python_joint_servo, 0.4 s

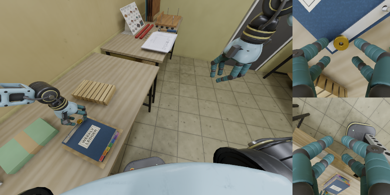R joints -15 102 42 117 -66 107 27, 358 -349 315, 0 0 -100, -99 -17 0, 12, tips 18 -21 131, 19 8 131, -19 8 131, -19 -21 131. L joints -40 133 13 116 -71 48 150, 410 310 77, 0 0 -100, -36 93 0, 41, tips 19 29 131, 19 -29 131, -19 -28 131, -19 28 131. Torso joints 729. Base. Camera 125 -13 570, 58 -10 -80, -18 -98 0
right.servo_j([-0.267, 1.780, 0.738, 2.044, -1.158, 1.875, 0.475])
right.gripper.move(0.012)
right.move_thumb(0.018, -0.021, 0.131)
right.move_index(0.019, 0.008, 0.131)
right.move_middle(-0.019, 0.008, 0.131)
right.move_ring(-0.019, -0.021, 0.131)
left.servo_j([-0.690, 2.313, 0.223, 2.033, -1.231, 0.830, 2.612])
left.gripper.move(0.041)
left.move_thumb(0.019, 0.029, 0.131)
left.move_index(0.019, -0.029, 0.131)
left.move_middle(-0.019, -0.028, 0.131)
left.move_ring(-0.019, 0.028, 0.131)
torso.move(0.729)
base.move(0.000, 0.000, 0.000)

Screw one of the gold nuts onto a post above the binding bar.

right.gripper.move(0.013)
left.servo_j([-0.660, 2.339, 0.170, 2.039, -1.198, 0.793, 2.902])
left.move_index(0.019, -0.028, 0.131)
